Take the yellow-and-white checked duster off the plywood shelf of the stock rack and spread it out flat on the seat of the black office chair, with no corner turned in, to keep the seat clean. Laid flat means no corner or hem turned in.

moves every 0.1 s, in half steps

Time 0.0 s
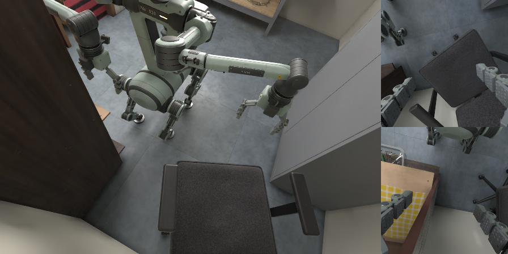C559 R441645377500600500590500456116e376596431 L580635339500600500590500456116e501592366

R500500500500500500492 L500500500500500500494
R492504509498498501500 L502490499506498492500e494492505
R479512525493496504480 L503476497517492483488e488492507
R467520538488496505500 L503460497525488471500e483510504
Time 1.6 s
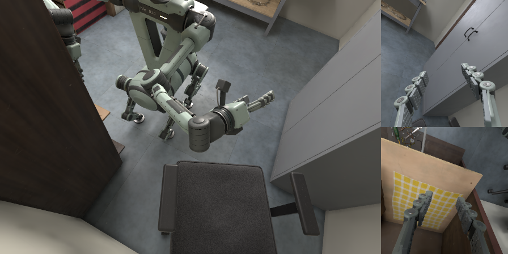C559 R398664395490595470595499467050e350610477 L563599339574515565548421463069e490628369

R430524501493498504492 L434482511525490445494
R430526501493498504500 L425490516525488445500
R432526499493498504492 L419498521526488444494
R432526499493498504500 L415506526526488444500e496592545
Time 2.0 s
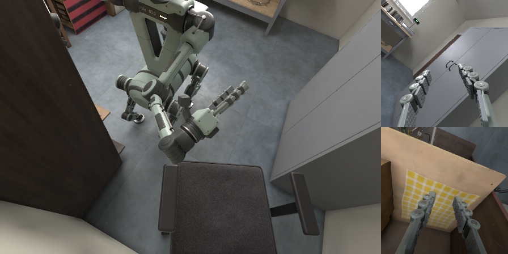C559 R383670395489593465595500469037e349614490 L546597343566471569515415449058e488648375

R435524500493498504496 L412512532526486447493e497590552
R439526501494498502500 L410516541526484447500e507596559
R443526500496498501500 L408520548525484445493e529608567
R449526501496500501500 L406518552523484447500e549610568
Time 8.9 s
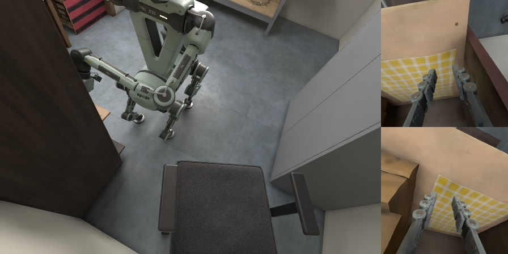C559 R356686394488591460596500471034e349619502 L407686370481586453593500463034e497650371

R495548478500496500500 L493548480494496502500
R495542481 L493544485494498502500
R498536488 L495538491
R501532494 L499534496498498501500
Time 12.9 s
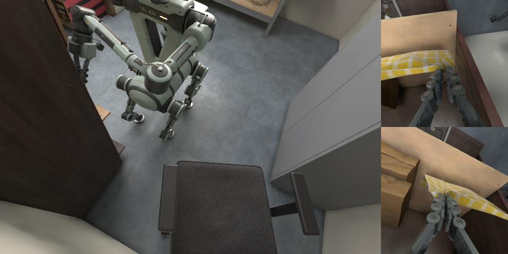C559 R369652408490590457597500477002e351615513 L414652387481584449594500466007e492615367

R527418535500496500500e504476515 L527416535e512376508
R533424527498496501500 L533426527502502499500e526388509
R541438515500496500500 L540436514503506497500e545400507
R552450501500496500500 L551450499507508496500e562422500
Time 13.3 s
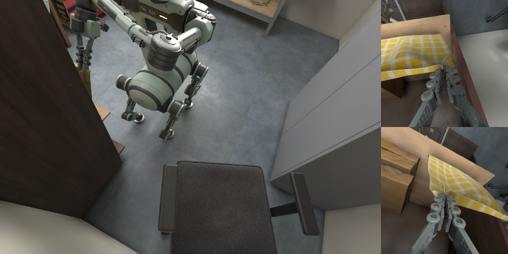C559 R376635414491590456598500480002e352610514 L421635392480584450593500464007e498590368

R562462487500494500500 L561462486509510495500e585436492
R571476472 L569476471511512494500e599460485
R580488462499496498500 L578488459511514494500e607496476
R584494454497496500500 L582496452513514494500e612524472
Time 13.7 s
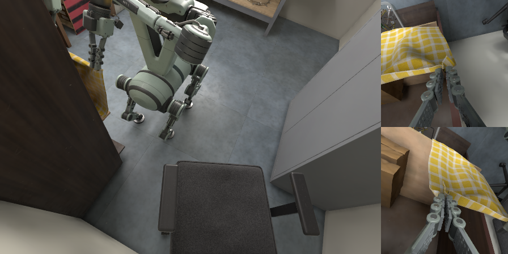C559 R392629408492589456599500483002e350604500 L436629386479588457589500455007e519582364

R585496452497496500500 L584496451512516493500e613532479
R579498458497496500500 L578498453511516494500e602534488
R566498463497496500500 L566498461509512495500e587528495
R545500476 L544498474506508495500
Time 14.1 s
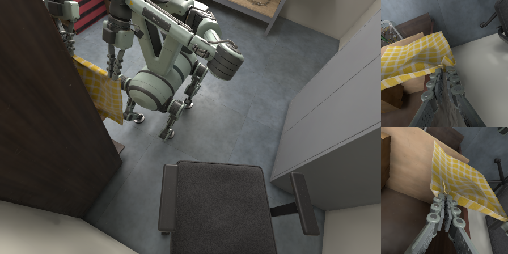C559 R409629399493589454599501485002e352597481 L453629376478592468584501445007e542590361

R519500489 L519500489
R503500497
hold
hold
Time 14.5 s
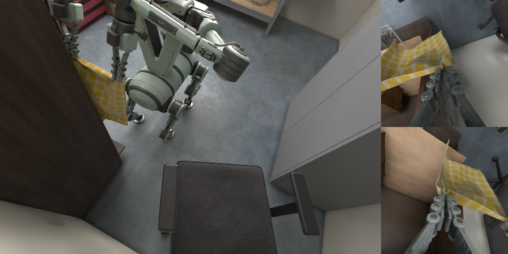C559 R412629397493588454599500486002e352596478 L456629375479593469583500444007e545590361

hold
hold
R498500501
L497500500
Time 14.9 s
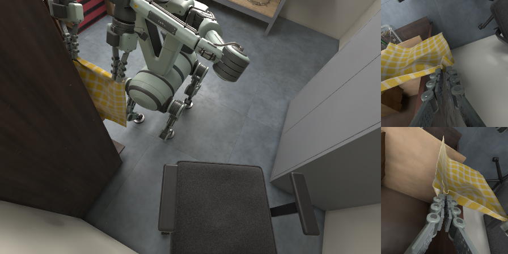C559 R411629397493588454599500486002e352596478 L456629375479593469583500444007e545590361

hold
hold
hold
hold
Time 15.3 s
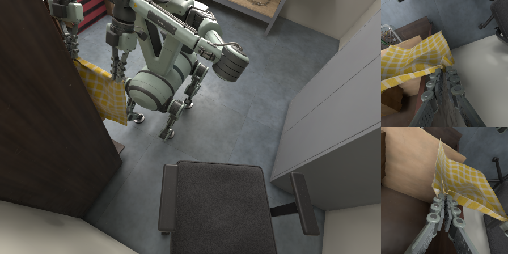C559 R411629397493588454599500486002e352596478 L455629375479593469583500444007e545590361

hold
hold
hold
hold
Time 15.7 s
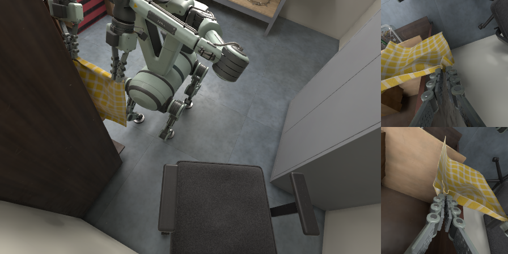C559 R411629397493588454599500486002e352596478 L455629375479593469583500444007e545590361

hold
hold
hold
hold
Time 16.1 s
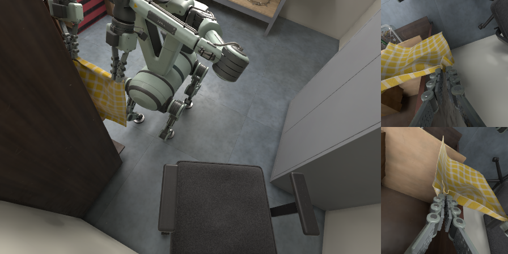C559 R411629397493588454599500486002e352596478 L455629375479593469583500444007e545590361

hold
hold
hold
hold
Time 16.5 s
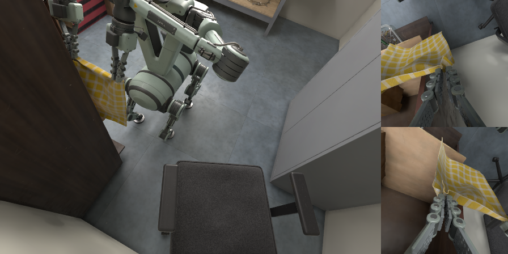C559 R411629397493588454599500486002e352596478 L455629375479593469583500444007e545590361

hold
hold
hold
R526504484497500500500 L528502484
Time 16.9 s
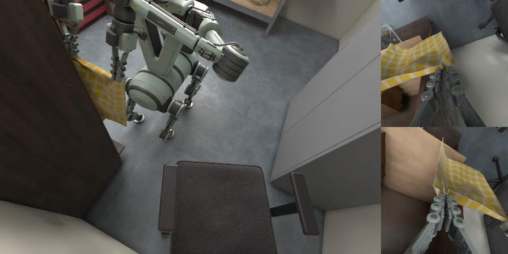C559 R412629397494588453599500486002e352596478 L456629375479593469583500444007e545590361

R553506467496498501500 L557506468
R575508453494498502500 L581510456
R584508448490498501500e540474407 L590510451
R592510445489494499500e545476410 L594510448500498500500
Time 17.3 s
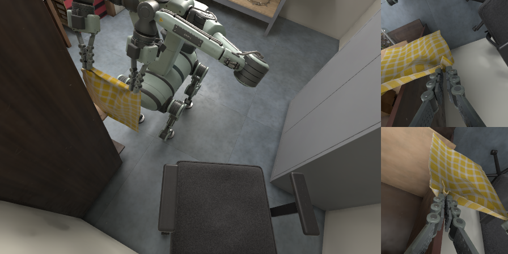C559 R429631386493586449599500487002e358591461 L474631365478593469583501444007e564597364

R592510442489490499500 L595510445500494500500
R588512440486484499500 L593512443499492498500
R588512440483478498500 L593512443497492500500
R588514440482474497500 L592512445497492500500e579524557
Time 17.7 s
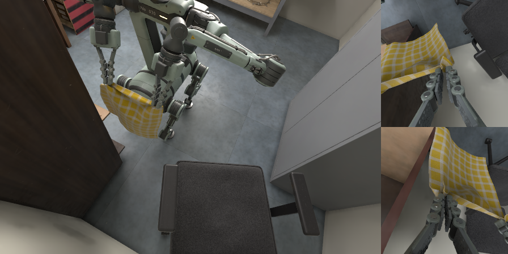C559 R449634373501580440600499500002e368590442 L495633352479592467586501448007e585605375

R587514438481472495500 L593512443497490500500
R587514438481470495500 L592512442497488500500
R587514438481470495500 L592514442497488500500
R587514438479470497500 L592512442497488500500
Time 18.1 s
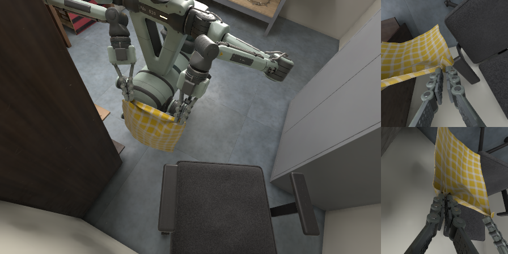C559 R466637360515572432598498519002e377596430 L513636340481592464589501455007e600611388

R585512440479470497500 L592512445497488500500
R585510440481474495500 L592512445494490499500
R585510440482478494500 L593510443493492501500
R588508440482480494500 L595508445494494502500
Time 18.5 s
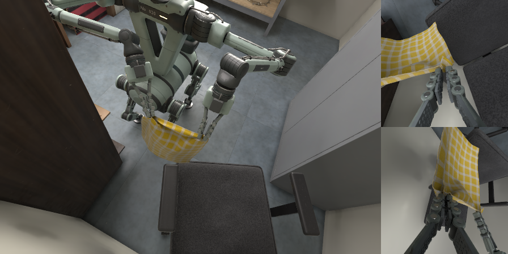C559 R488639345533560427592499540002e387602420 L536639326483590460592501462007e608614399

R588508440482482494500 L595506445494496502500
R586508441482486491500 L596506446493496501500
R588506443482488491500 L594504448491496502500
R588504443482488491500 L594504448491498502500
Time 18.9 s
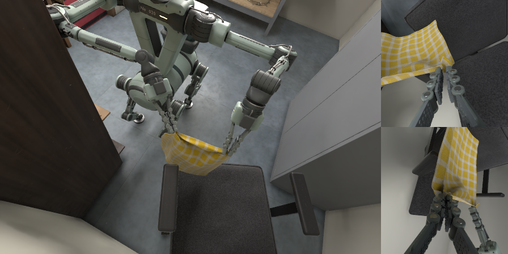C559 R509641332544549425587499550002e401610411 L557640314482588455593501464007e612616407

R586504441484488490500 L595504445491498502500
R579506439484488490500 L586504441491498502500
R572508433484488490500 L578506438492498499500
R554508424484490490500 L562508430492498499500
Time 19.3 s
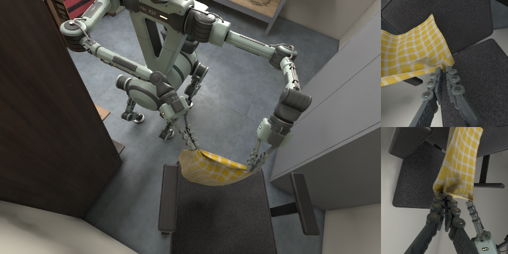C559 R526643317554537424582499558002e417617406 L576641300481585451593500464007e613615409

R539510418485492492500 L545508423493498501500
R523514418486492493500 L527512420494500502500
R510520424489494493500 L514516423
R499522439492496494500 L504522439496500498500
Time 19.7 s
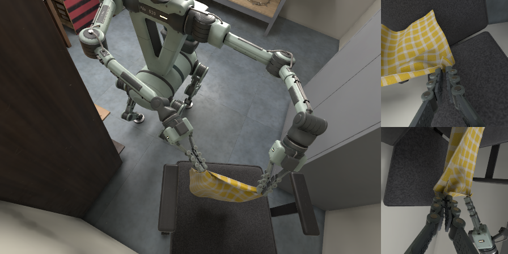C559 R532646302559528425579500562002e431621404 L582644285479583449593501464007e607615398

R494524455495498497500 L500526459
R497524481497498500500 L500526484
R501526507501498502500 L505526509
R504524530504500505500 L510524534
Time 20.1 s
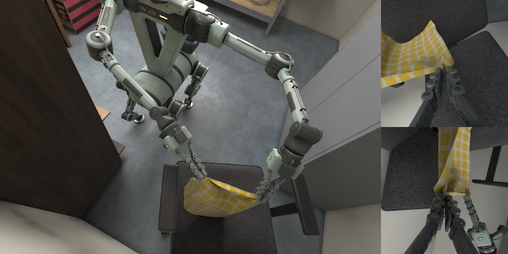C559 R532652298561526426577500564002e436623404 L583650281480583447593500464007e606616396

R510520546507500505500 L514520551502500499500
R517516564508498506500 L518516566
R521516576509496508500e482502500 L523518577504500499500e535508570
R526520585509496508500 L525520586
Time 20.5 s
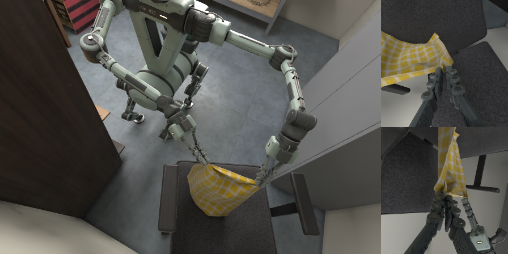C559 R537656314561534428576500565002e430627405 L587654296480583448593499464007e613616408

R525526586510496509500 L527530598506500501500
R526532590512496511500 L529540598507500499500
R526540590513496513500 L527542592509500498500
R526548588513496513500 L526548590
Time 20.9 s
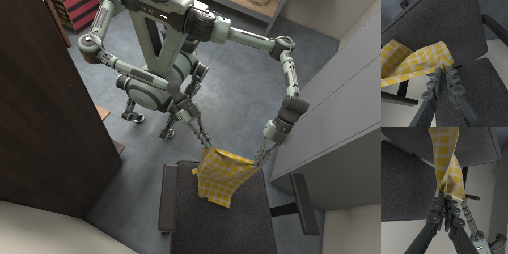C559 R542662331559543432575500566002e427629405 L592662315481585451593500464008e619619428

R526556585515496511500 L525556589506502498500
R527562582516496513500 L525564586507502496500
R524568579514494514500 L524570582509500498500
R523572575514494514500 L524576576507500499500
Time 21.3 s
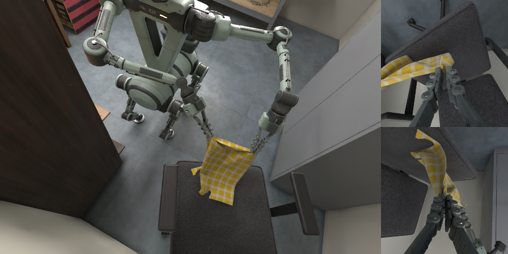C559 R549678352557557440572500569002e431631405 L598677336483588455593500464007e620619446

R522578570513496513500 L522580573506500498500
R521582566513496513500e529530504 L521584569506500498500
R519584560513496513500e531532506 L518586563506500498500
R516586554512496511500e527554514 L516588554506500498500
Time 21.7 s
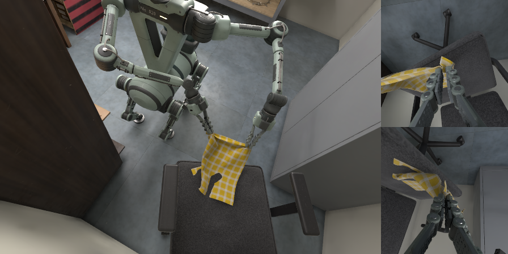C559 R554697366553567448571500571002e437638406 L602696350484590459593500464007e619620457

R514584548508496509500e520582527 L515586550
R512586542506498508500e518590534 L515588543504500499500
R510584534504500505500e517578536 L512584537
R506574526503498503500e511560529 L509572526
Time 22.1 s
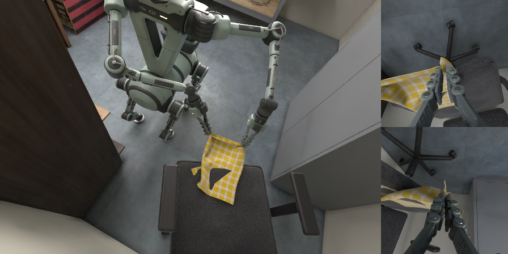C559 R556715375550572451570500572002e442655413 L605715359484591461593501464007e619623460

R504556517e507550528 L508556519
R502532509500500500500 L503532510
R500510503
hold
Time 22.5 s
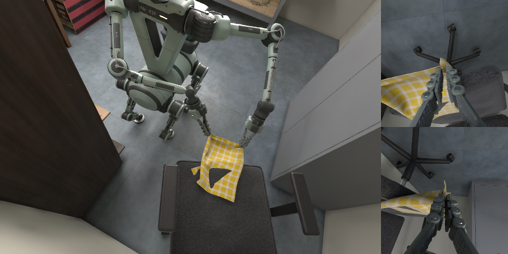C559 R557721377550572452569500572002e443663417 L606721361484591461593501464007e619625460

hold
hold
hold
L500500500499500498528
hold
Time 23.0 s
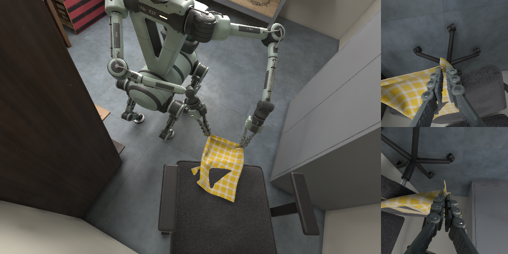C559 R557721376550572452569500572002e443663417 L605721361485590460593500464007e619625460

hold
L502500499
hold
hold
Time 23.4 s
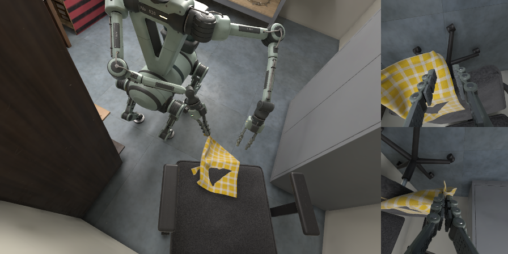C559 R557721376550572452570500572002e443662417 L606721361485590460593500464036e619624460

L499496498
L495476497
L490454491
L477444482
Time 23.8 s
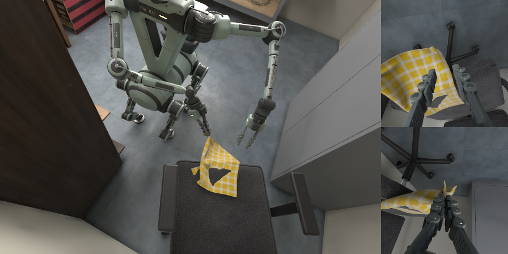C559 R557721376550572452569500572002e443662417 L604714359485590460593500464036e619622460

L464448473501498502494
L452456464501496502500
L444468458500496500489
L433480451500496500500e506504448
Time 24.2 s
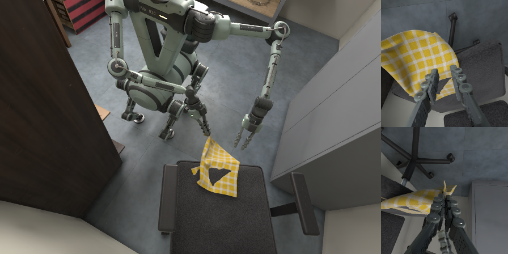C559 R557721376550572452570500572002e443662417 L593705351486591460594500467025e620619454

L425490448500494500494e505510434
L421496443500494500500e503506422
L421498446500494500495e498504416
L420496444500494500500e491502408
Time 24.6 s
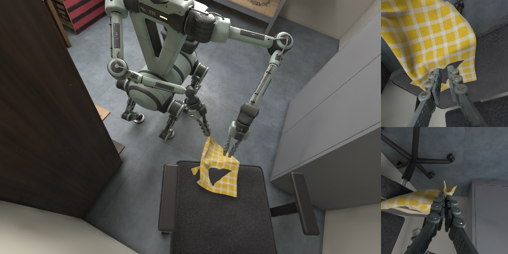C559 R557721376550572452570500572002e443663417 L575704339488591460596500471014e620621437

L420498444500492500495e486500405
L420498444498492501500
L420498444498494501500
L419496443500494500500
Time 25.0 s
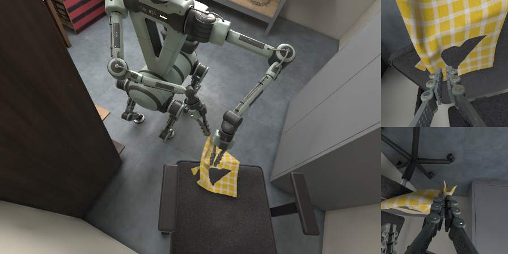C559 R557721376550572452570500572002e443662417 L557704326490591459597500476008e616620415

L423498445500494500492
L432498453498494501500
L447498464498496501500
L471498480
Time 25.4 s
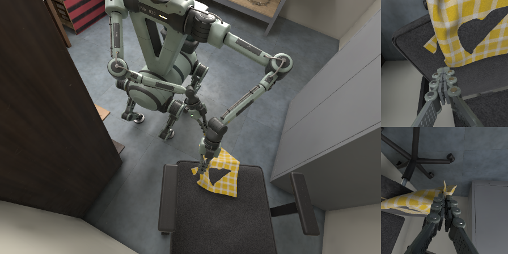C559 R557721376550572452570500572002e443662417 L543703317491591459598500480000e607618397

hold
L500500500
hold
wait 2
L503500500
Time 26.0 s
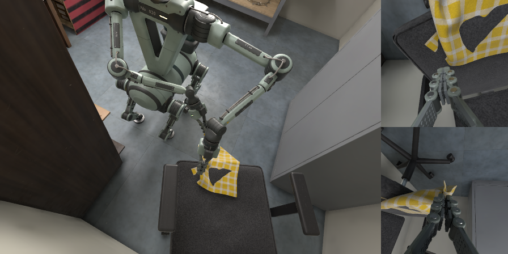C559 R557721376550572452569500572002e443662417 L543703316491591459598500480000e606618396

hold
L503500500500498500500
hold
L500500500
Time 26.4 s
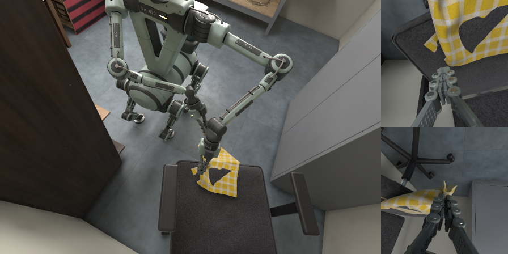C559 R557721376550572452569500572002e443662417 L543703317492591459598500481000e606618397

hold
L492512506500506500500
L484534518497514500500
L479548525497518500500
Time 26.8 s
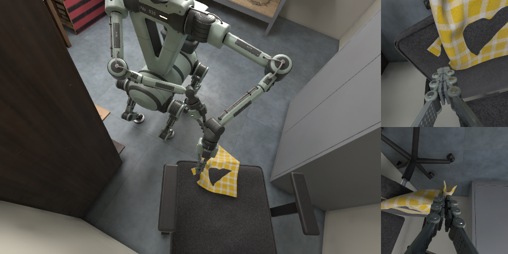C559 R557721376550572452569500572002e443662417 L542707318490590458597500476000e606618396

L481548524498516501500
L487542516498512501500
L494538508
L497532503500502500500
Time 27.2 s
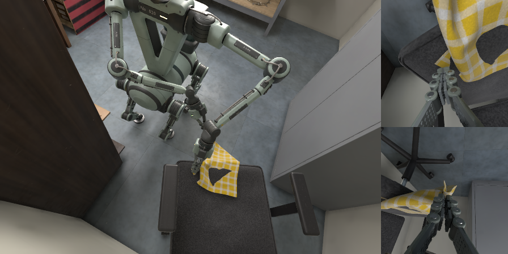C559 R557721376550572452569500572002e443662417 L538718322486590459594500467000e605620394

L500524500
L503516500
hold
hold
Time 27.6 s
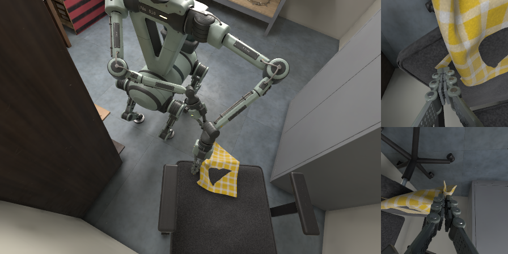C559 R557721376550572452569500572002e443662417 L539720322485590458594500467000e604620393

L492506494500492500500e490494482
L483504486497482500500e479496471
L475504476496476501500
L472504476496472501500
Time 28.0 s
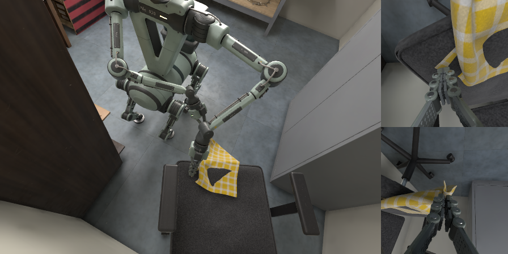C559 R557721376550572452569500572002e443663417 L535720318491589455598500481000e600620388

L470504473494470499500
L470504473494470499500
L470504473496470501500
L471504475496472501500
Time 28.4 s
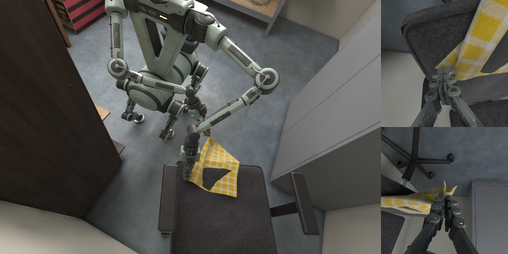C559 R557721376550572452570500572002e443663417 L528720313502587451600500503000e592621379

L475504476496476501500
L482500481496480501500
L495482491497492500500
L514462498500504500517
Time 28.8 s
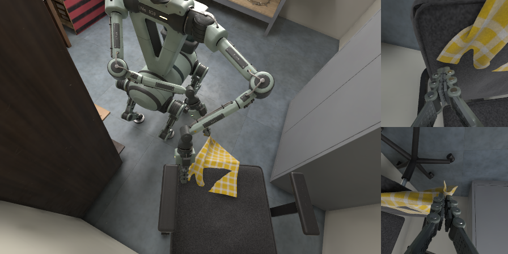C559 R557721376550572452569500572002e443663417 L526717310507586449599500513000e586622375

L539456504503512500500
L557462502506518501540
L569470502506520501500
L575472503506522501540
